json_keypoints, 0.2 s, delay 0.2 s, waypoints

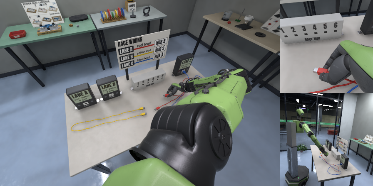R 237 -622 66, 32 47 -83, 61 -77 -20, 4, tips 17 32 124, 16 57 125, 7 45 62, -10 43 56. Base. Head -54 52. Camera 94 -62 765, 36 -50 -78, -81 -58 0
{"arm": {"points": [198.9, -678.3, 165.3, 229.7, -613.1, 68.6, 244.1, -631.3, 63.9], "thumb": [16.9, 32.4, 124.2], "index": [15.9, 56.8, 125.5], "middle": [6.6, 45.3, 62.2], "ring": [-10.2, 43.2, 55.6]}, "base": [0.0, 0.0, 0.000], "head": [-0.948, 0.901]}

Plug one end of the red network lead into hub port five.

{"arm": {"points": [222.8, -680.8, 168.1, 264.4, -639.2, 63.0, 272.5, -657.7, 60.9], "thumb": [17.7, 44.8, 121.0], "index": [18.1, 42.8, 120.9], "ring": [-10.2, 42.9, 55.2]}, "base": [0.2, 0.0, -0.001]}
